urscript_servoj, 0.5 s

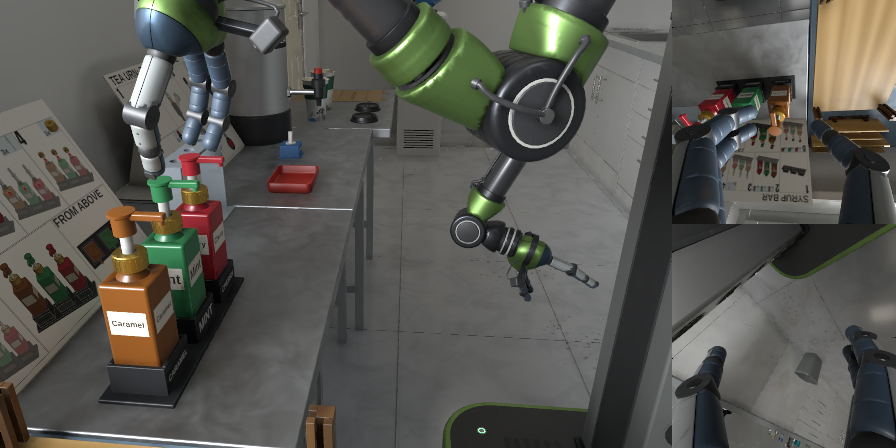R joints -5 -5 32 18 -101 35, 17 -205 604, -65 -15 -75, 69 -52 -50, 126, tips 0 -75 146, 12 74 147, -12 74 147. L joints 18 19 115 -28 -103 -128, 551 404 1080, 20 -9 -98, 19 98 -5, 60, tips 0 39 146, 12 -37 146, -12 -38 147. Torso joints 692. Base. Camera 348 871 1217, 12 -91 -41, -99 -12 -2
servoj([-0.0928, -0.0807, 0.5551, 0.3160, -1.7685, 0.6174]) # right
rq_move(0) # right
set_thumb([0.000, -0.075, 0.146]) # right
set_index([0.012, 0.074, 0.147]) # right
set_middle([-0.012, 0.074, 0.147]) # right
servoj([0.3125, 0.3366, 2.0015, -0.4840, -1.7992, -2.2321]) # left
rq_move(135) # left
set_thumb([0.000, 0.039, 0.146]) # left
set_index([0.012, -0.037, 0.146]) # left
set_middle([-0.012, -0.038, 0.147]) # left
set_torso([0.692])
set_base([0.000, 0.000, 0.0000])

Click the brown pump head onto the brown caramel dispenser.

servoj([-0.0927, -0.0759, 0.5483, 0.3156, -1.7679, 0.6173]) # right
servoj([0.4613, 0.1664, 2.2863, -0.3843, -1.7759, -2.3221]) # left
rq_move(136) # left
set_index([0.012, -0.038, 0.146]) # left
set_base([0.000, 0.000, 0.0002])
